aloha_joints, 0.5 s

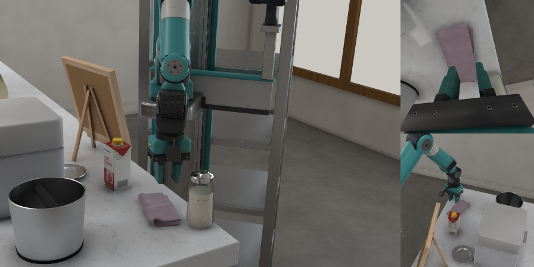R joints -15 39 109 3 32 -18, 662 7 1004, 2 -3 -100, -53 85 -4, 32. Torso joints 784. Camera 1817 310 1524, -93 -18 -32, -21 98 5
[-0.266, 0.674, 1.904, 0.045, 0.555, -0.316, 0.34, 0.784]

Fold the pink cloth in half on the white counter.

[-0.291, 0.836, 1.856, 0.056, 0.431, -0.297, 0.25, 0.784]
